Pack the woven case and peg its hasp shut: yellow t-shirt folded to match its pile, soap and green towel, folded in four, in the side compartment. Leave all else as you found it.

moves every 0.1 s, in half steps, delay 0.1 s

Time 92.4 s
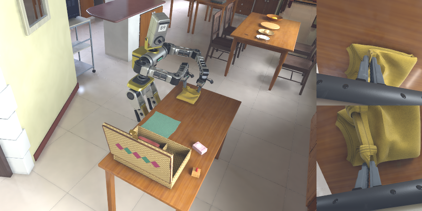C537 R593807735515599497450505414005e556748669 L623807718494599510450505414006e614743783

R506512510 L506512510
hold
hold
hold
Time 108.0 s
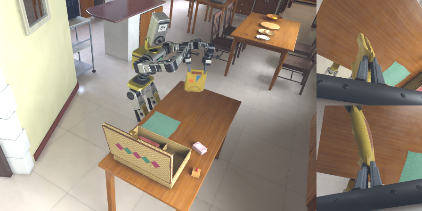C537 R589744697526596486494487401007e542705643 L621744696497599487494487401008e612714771

R506468462494480502500e473478481 L511468486494480502497
R503470466494482502500 L509470486494482500497
R501482478496488500500 L504482490496488500497
L502494498498496500497
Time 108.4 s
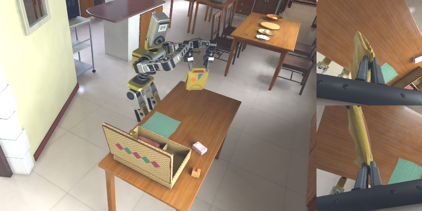C537 R590738690527595485508483402007e537700639 L623737693498598482507482402008e611711768

L502500500500500500497
L502500500500500500497
R500500500 L500500500500498500497
L500500500500498500497
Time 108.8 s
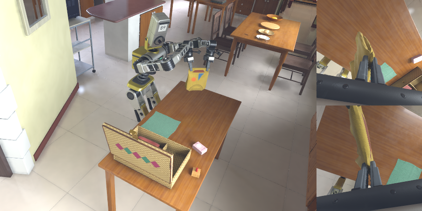C537 R590737689527595485508482402007e536700639 L623737693498598482508482402008e611710768

L500500500500500500497
L500500500500500500497
hold
L500500502500500500497
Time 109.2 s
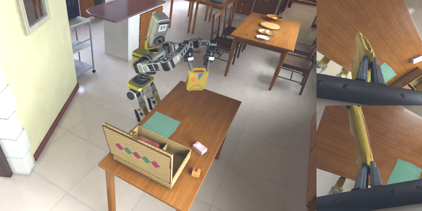C537 R590737689527595485508482402007e536700639 L623737693498598482509482402008e611710768

L502500500500500500497
L500500500
L500500500
hold
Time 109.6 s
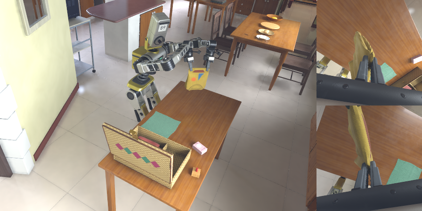C537 R590737689527595485508482402007e536700639 L623737693498598482508482402008e611710768

hold
hold
hold
hold
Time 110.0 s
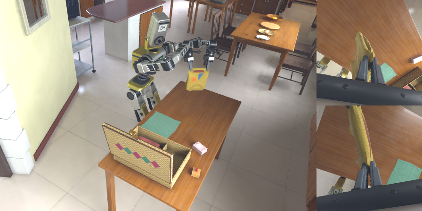C537 R590737689527595485508482402007e536700639 L623737693498598482508482402008e611710768

hold
hold
B499500497
B497500489
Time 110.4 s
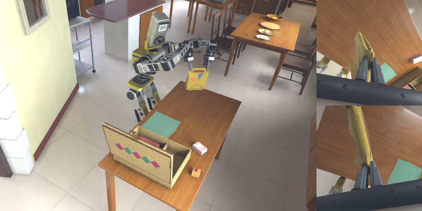C537 R590737689527595485508482402007e536700639 L623737693498598482508482402008e611710768

B494500478
B490500467
L498500498 B487501456
B485501446
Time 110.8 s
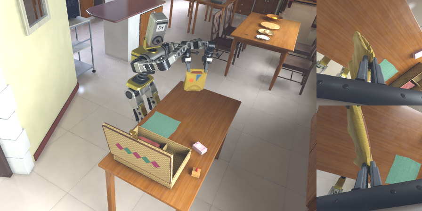C537 R584738684526595483501482402007e528700638 L617737685496598482501482402008e611710763

R498500498 L498498498 B482501438
R498500498 B480501432
B479501427
L500500500 B478502424
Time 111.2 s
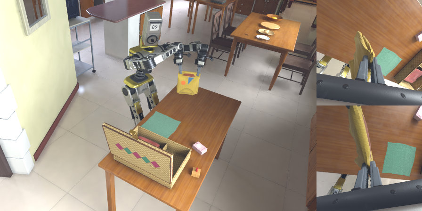C537 R565738674522595479482483403007e503701639 L598737668493598484482483403008e607710746

R500500500500502500500 L500502500500502500500 B478502422
L500500500500502500497 B478502423
L500498500500500500497 B479501425
L500500500498500500497 B480501429
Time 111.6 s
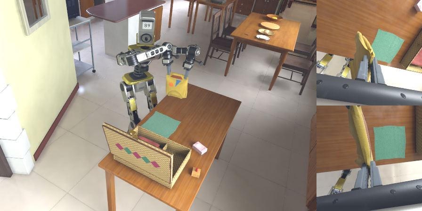C537 R541738667517595474459483410007e473700647 L572737653489598486459483410008e599710727

L500500500498500500497 B481501435
L502500502500500500497 B483501442
L502500502500500500497 B486501451
L502500500500500500497 B489501461
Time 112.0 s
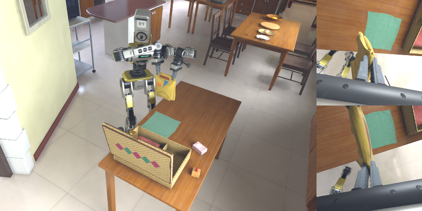C537 R521737665511595471443483420007e449700660 L548737647487598488443482420008e588710713

R502500500 L504500498500500500497 B492500472
L504500500500500500497 B496500484
R502500500 L502500500500500500497 B499500493
L504500500500500500497 B501500493
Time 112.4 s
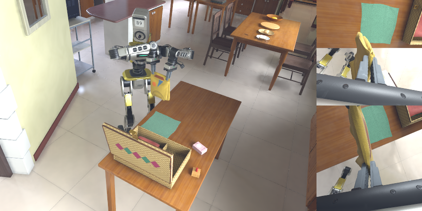C537 R513737666509595470437483424007e439700667 L539737645486598489437483424008e583710707

R502500500 L502500500500500500497 B503500485
B506500474
R498500498 L496500498500502500497 B508500464
R498500498 B509499455
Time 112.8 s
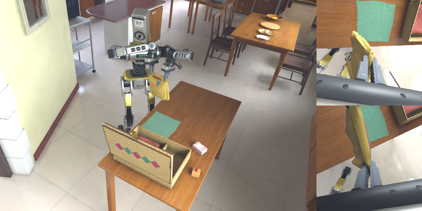C537 R508737662507595470433482428007e436700668 L533737640485598490433482428008e581710702

L498500500500500500497 B510499446
L498500500500500500500 B512499439
R498500500 B514499433
L500500498500500500497 B515499429
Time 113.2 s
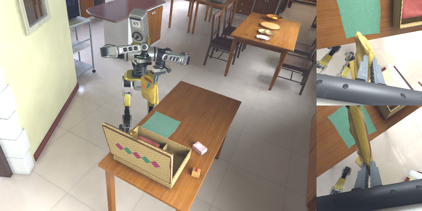C537 R492737655502595469422482440007e422700672 L512737629484598492422482440008e571710682

L498500500 B515499424
B515499421
R500500500500500500497 B516499420
R500500500 B516499420
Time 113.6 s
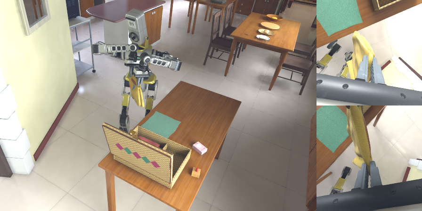C537 R468737649495595469410483460007e404700681 L482737619482598496410482460007e552710658

L500500500500502500497 B516499421
B516499424
B515499428
B514499433
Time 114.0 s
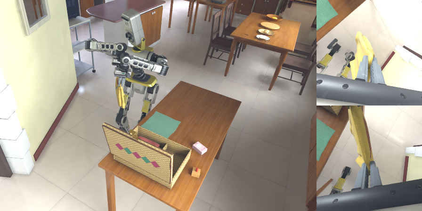C537 R443737648488595471403483482006e389701695 L449737616482598501403483483007e526710637

B512499438
B511499445
L502500500 B509500454
B508500463
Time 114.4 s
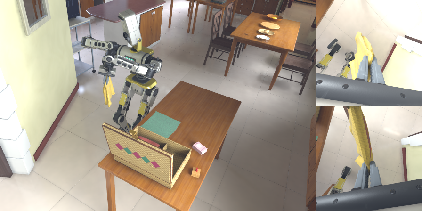C537 R424737652483595474402483500006e379700709 L425737619483598504402483500007e503710626

B506500472
B504500481
R502500500 L502498498 B502500491
L504498498500498500500 B504500498
